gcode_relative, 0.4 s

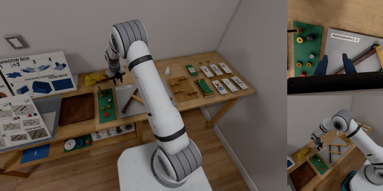R 647 156 126, 1 0 -100, 29 -96 0, 38. Base. Head -14 53. Camera -5 132 803, 58 -14 -80, -24 -97 0

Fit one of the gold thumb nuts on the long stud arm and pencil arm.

G91 G1 X-0.8 Y64.4 Z-2.7 A0.0 B0.2 C-9.1 S38.0
